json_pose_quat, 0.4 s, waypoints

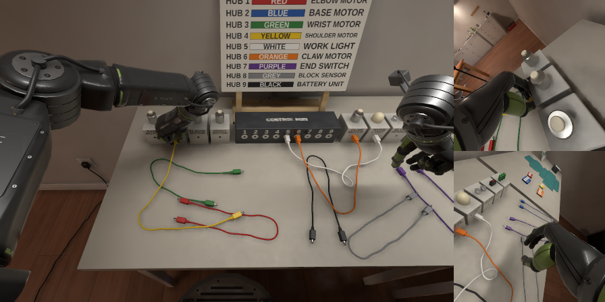R 380 -417 142, 3 0 -100, 0 -100 -1, 22, tips 15 28 124, 24 65 125, 6 66 125, -10 41 66, -21 39 59. L 538 160 44, 2 1 -100, 2 -100 -1, 8, tips 16 -36 124, 24 -59 126, 7 -59 126, -10 -43 56, -22 -42 50. Base. Head 0 52. Camera 98 -3 550, 62 0 -79, 0 -100 0
{"right": {"position": [0.380, -0.417, 0.142], "rotation": [0.003, -1.000, 0.002, -0.016], "gripper": 0.022, "thumb": [0.015, 0.028, 0.124], "index": [0.024, 0.065, 0.125], "middle": [0.006, 0.066, 0.125], "ring": [-0.010, 0.041, 0.066], "little": [-0.021, 0.039, 0.059]}, "left": {"position": [0.538, 0.160, 0.044], "rotation": [0.003, -1.000, -0.010, -0.009], "gripper": 0.008, "thumb": [0.016, -0.036, 0.124], "index": [0.024, -0.059, 0.126], "middle": [0.007, -0.059, 0.126], "ring": [-0.010, -0.043, 0.056], "little": [-0.022, -0.042, 0.050]}, "base": [0.000, 0.000, 0.000], "head": [0.000, 0.906]}

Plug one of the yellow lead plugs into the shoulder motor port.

{"right": {"position": [0.365, -0.337, 0.133], "rotation": [0.000, -0.996, 0.088, -0.017], "middle": [0.007, 0.066, 0.126], "ring": [-0.010, 0.040, 0.065]}, "left": {"position": [0.538, 0.160, 0.046], "rotation": [0.003, -1.000, -0.009, -0.008], "gripper": 0.023, "thumb": [0.015, -0.027, 0.125], "index": [0.023, -0.068, 0.126], "middle": [0.007, -0.067, 0.126], "ring": [-0.010, -0.041, 0.060], "little": [-0.022, -0.041, 0.054]}}
